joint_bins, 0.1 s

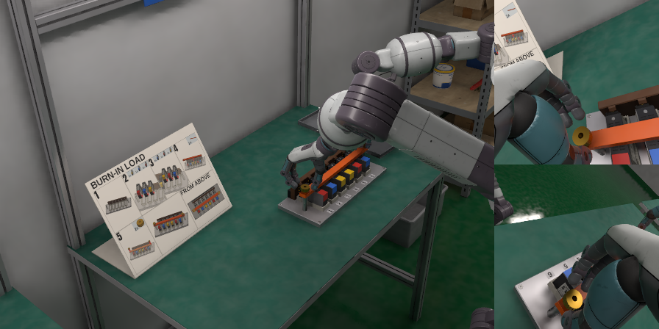R joints 137 75 -111 107 129 -71 -77, 595 -355 118, 2 1 -100, -17 99 0, 38, tips 21 29 153, 33 87 155, 9 87 154. L joints 155 18 -133 115 66 -50 104, 710 -31 120, 0 -3 -100, -100 4 0, 38, tips 21 -29 153, 33 -87 154, 9 -87 154. Torso joints 401. Base. Camera 289 1453 1176, 32 -78 -54, -93 -36 -3

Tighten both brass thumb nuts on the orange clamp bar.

125 117 128 121 130 108 97 82 128 128 128 128 128 128 128 128 128 121 124 136 121 141 101 154 82 128 128 128 128 128 128 128 128 128 129 128 128 128
